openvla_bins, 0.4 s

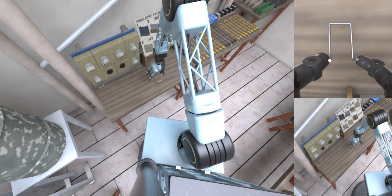R 93 -223 1097, 2 30 95, -91 41 -11, 43, tips 0 -35 176, 30 96 176, 0 32 178, -30 96 176. Base. Camera 1015, 0 -42 -91

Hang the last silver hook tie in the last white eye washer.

145 121 116 181 105 119 48 128 128 128 128 128 128 128 128 128 128 128 128 128 128 128
